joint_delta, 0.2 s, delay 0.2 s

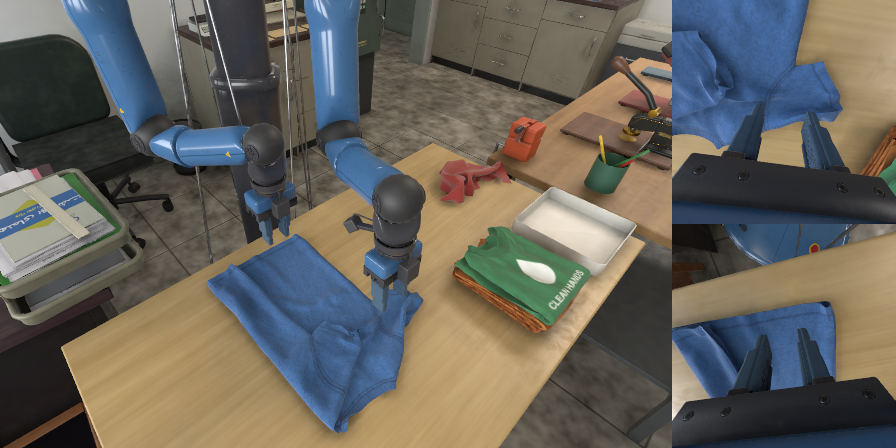R joints -58 1 108 0 -109 21, 267 84 68, 0 0 -100, -60 80 0, 32. L joints 14 3 105 -1 -106 23, 449 310 71, 4 3 -100, -60 80 0, 44. Torso joints 724. Base. Camera 895 186 650, -75 4 -66, 4 100 0

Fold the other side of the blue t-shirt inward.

R505499500501501495500 L495500498498505504500 B464534521
